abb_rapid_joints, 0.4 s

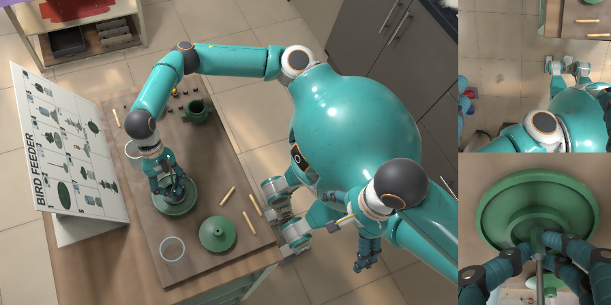R joints 107 52 -57 85 110 -87 -141, 535 -38 52, -15 43 -89, -95 -33 0, 4, tips 0 -9 145, 12 15 146, -12 9 146. L joints 38 135 41 104 -28 115 -37, 262 265 314, 0 0 -100, 0 -100 0, 126, tips 0 75 145, 12 -74 147, -12 -74 147. Torso joints 382. Base. Camera 597 357 1019, -23 -41 -88, -93 37 7
T_ROB_R: MoveAbsJ [106.6,52.0,-56.9,84.8,109.9,-87.1,-140.7], vmax, fine, tool0;
T_ROB_R: g_MoveTo 4.1;
T_ROB_R: Set_thumb [0.0,-9.5,145.1];
T_ROB_R: Set_index [11.5,14.8,146.1];
T_ROB_R: Set_middle [-11.5,8.8,146.2];
T_ROB_L: MoveAbsJ [38.0,134.7,40.7,104.2,-28.3,114.6,-37.0], vmax, fine, tool0;
T_ROB_L: g_MoveTo 126.1;
T_ROB_L: Set_thumb [0.0,75.1,145.4];
T_ROB_L: Set_index [11.5,-74.1,146.5];
T_ROB_L: Set_middle [-11.5,-74.1,146.5];
Set_torso [381.9];
Set_base [0.0,0.0,0.0];

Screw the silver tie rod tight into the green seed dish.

T_ROB_R: MoveAbsJ [108.9,61.3,-62.2,106.4,94.2,-72.2,-82.8], vmax, fine, tool0;
T_ROB_R: g_MoveTo 0.0;
T_ROB_R: Set_thumb [0.0,9.0,136.3];
T_ROB_R: Set_index [11.5,-0.6,140.5];
T_ROB_R: Set_middle [-11.5,-3.9,139.9];
T_ROB_L: MoveAbsJ [38.2,135.0,40.9,103.8,-28.2,114.9,-37.0], vmax, fine, tool0;
Set_torso [380.2];
